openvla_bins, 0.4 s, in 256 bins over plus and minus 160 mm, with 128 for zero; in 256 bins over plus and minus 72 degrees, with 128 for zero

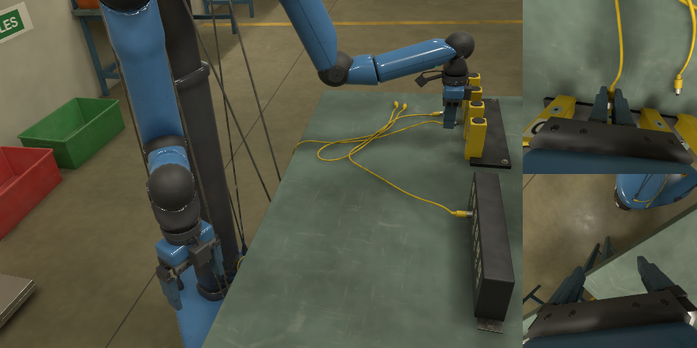R -121 204 874, 10 83 55, 66 -47 58, 94. L 535 -148 1343, 10 82 56, 30 -56 77, 13. Base. Camera 1530, -10 -83 -55

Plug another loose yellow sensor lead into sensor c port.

128 128 128 128 128 128 255 133 126 129 128 128 128 0 128 128 128
